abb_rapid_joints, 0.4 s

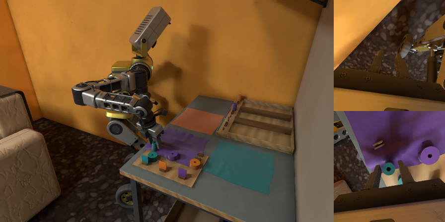R joints 91 141 -95 121 102 -81 -69, 136 -496 786, 18 21 -96, 75 -66 0, 42. L joints -63 15 0 127 0 -70 20, 30 288 510, -8 14 -99, 11 -98 -15, 30. Torso joints 256. Base. Camera 173 -1263 1321, 2 90 -44, 100 -3 -1
T_ROB_R: MoveAbsJ [91.0,140.6,-94.9,121.4,102.0,-80.9,-69.0], vmax, fine, tool0;
T_ROB_R: g_MoveTo 42.1;
T_ROB_L: MoveAbsJ [-63.3,14.7,0.2,127.1,-0.1,-69.6,19.6], vmax, fine, tool0;
T_ROB_L: g_MoveTo 30.0;
Set_torso [256.0];
Set_base [0.0,0.0,0.0];

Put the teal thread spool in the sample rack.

T_ROB_R: MoveAbsJ [91.6,140.2,-98.6,120.8,101.0,-78.5,-71.4], vmax, fine, tool0;
T_ROB_R: g_MoveTo 36.1;
